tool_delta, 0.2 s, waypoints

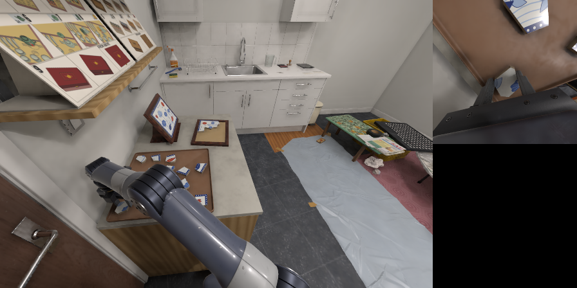R -408 648 378, 1 100 0, 100 -1 -9, 50. Base. Camera 1491, 0 63 77, 100 0 0

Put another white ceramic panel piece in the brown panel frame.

R500500494500500501490 B500500500
